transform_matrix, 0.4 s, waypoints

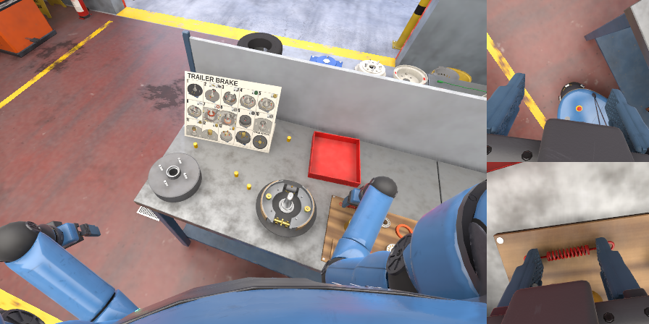R 363 -500 19, 12 -7 -99, -46 -89 0, 63. L 346 431 198, 26 10 -96, 34 -94 0, 94. Base. Camera 99 -12 879, 53 -9 -84, -17 -99 0
right matrix: 0.880 -0.459 0.124 0.363 -0.454 -0.889 -0.066 -0.500 0.140 0.002 -0.990 0.019; gripper: 0.063
left matrix: 0.903 0.342 0.259 0.346 0.328 -0.940 0.096 0.431 0.276 -0.001 -0.961 0.198; gripper: 0.094
base: 0.000 0.000 0.000

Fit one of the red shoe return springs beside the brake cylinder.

right matrix: 0.881 -0.458 0.122 0.363 -0.453 -0.889 -0.067 -0.500 0.139 0.004 -0.990 0.018; gripper: 0.034
left matrix: 0.903 0.342 0.259 0.345 0.329 -0.940 0.096 0.431 0.276 -0.001 -0.961 0.198
